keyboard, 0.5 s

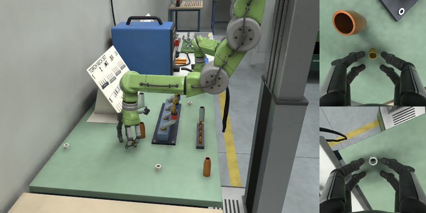R 226 636 1500, 6 100 -4, -46 0 -89, 36, tips 18 -26 147, 18 26 146, -18 26 147, -18 -25 146. L -146 630 934, -11 99 -8, 54 0 -84, 36, tips 18 26 147, 18 -26 147, -18 -26 147, -18 26 147. Base. Camera 652, -1 45 89, 100 3 0

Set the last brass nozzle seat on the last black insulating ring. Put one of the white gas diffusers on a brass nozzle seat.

R> d1 f1 s3 x5 thumb 0 4 0 index 0 -4 0 middle 0 -3 0 ring 0 3 0 L> x7 thumb 0 -5 0 index 0 4 0 middle 0 4 0 ring 0 -4 0
